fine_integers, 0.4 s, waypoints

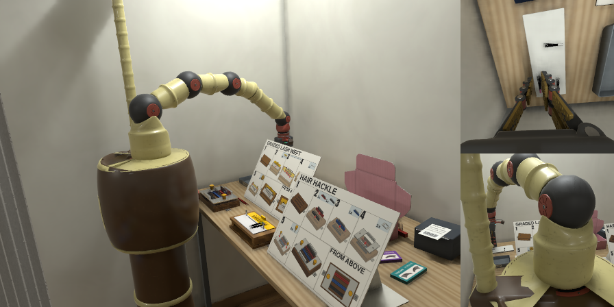R 724 391 47, 0 0 -100, -99 -17 0, 19. Base. Camera 93 -1473 662, 17 95 -25, 98 -20 -9
72415,39051,4733,23996,-20224,-29,1907,0,0,0

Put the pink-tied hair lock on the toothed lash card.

72409,38865,4784,23995,-20224,-27,1907,9,26,2
